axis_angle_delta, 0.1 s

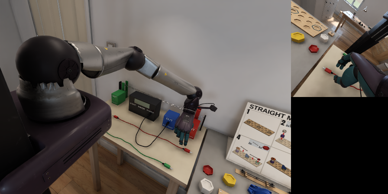R 446 -307 61, -1 -9 -100, -100 8 0, 27, tips 15 26 124, 24 68 125, 6 68 125, -10 40 66, -21 39 60. Base. Camera -133 -303 582, 81 32 -49, 42 -90 10

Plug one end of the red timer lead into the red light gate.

position: -0.1 -0.4 -0.9; gripper: 2.7; thumb: 0.0 0.0 0.0; index: 0.0 0.0 0.0; middle: 0.0 0.0 0.0; ring: 0.0 0.0 0.0; little: 0.0 0.0 0.0
base: 0.0 0.0 0.0
